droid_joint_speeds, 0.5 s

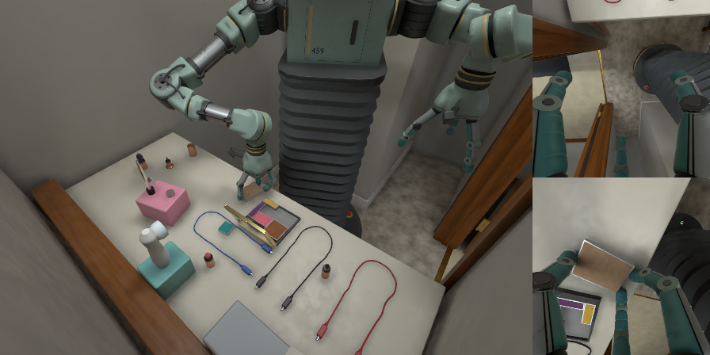R joints 57 44 -94 124 -155 99 92, 338 -183 17, 0 0 -100, -77 64 0, 63, tips 0 -76 146, 18 11 147, -18 11 147. L joints 81 61 -71 133 -130 126 -63, 359 275 260, 0 0 -100, 0 -100 0, 142, tips 0 82 147, 71 -41 147, -71 -41 147. Torso joints 439. Base. Camera 950 4 652, -71 -18 -68, -22 97 -3

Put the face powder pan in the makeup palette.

[0.05, 0.01, 0.02, 0.06, 0.03, 0.06, 0.00, 0.59, 0.000, 0.009, 0.001, 0.004, -0.003, -0.002, -0.002, -0.004, -0.002, 0.00, 0.00, 0.00, 0.00, 0.00, 0.00, 0.00, 0.00, 0.000, 0.000, 0.000, 0.000, 0.000, 0.000, 0.000, 0.000, 0.000, 0.000, 0.000, 0.000, 0.000]
